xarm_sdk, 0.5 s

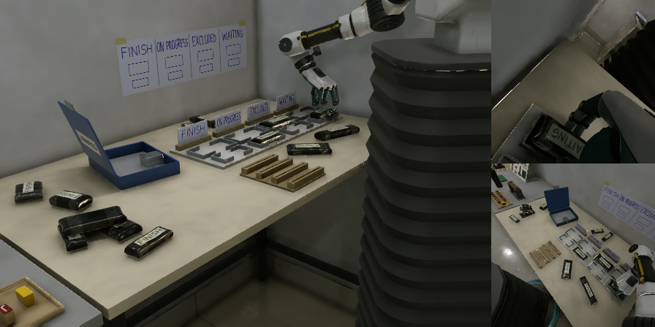R 165 -587 41, 0 -1 -100, -76 65 -1, 32, tips 15 22 124, 23 69 125, 6 69 126, -10 43 56, -22 42 51. Base. Camera 414 983 476, 1 -93 -37, -100 0 -3
arm.set_servo_cartesian([164.8, -587.5, 40.8, -179.6, -0.4, -130.6])
arm.set_gripper_position(282)
arm.move_thumb(14.5, 22.0, 124.3)
arm.move_index(23.0, 69.0, 125.3)
arm.move_middle(6.3, 68.7, 125.9)
arm.move_ring(-9.8, 42.9, 55.9)
arm.move_little(-21.8, 41.7, 51.3)
base.move(0.0, 0.0, 0.0)

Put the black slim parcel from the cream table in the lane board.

arm.set_servo_cartesian([165.0, -588.0, 28.0, -179.6, -0.5, -130.6])
arm.set_gripper_position(154)
arm.move_thumb(16.3, 43.3, 118.7)
arm.move_index(22.5, 58.6, 122.1)
arm.move_middle(5.9, 57.5, 122.2)
arm.move_ring(-9.9, 43.1, 55.6)
arm.move_little(-21.3, 41.3, 51.8)
base.move(-0.1, 0.2, 0.0)
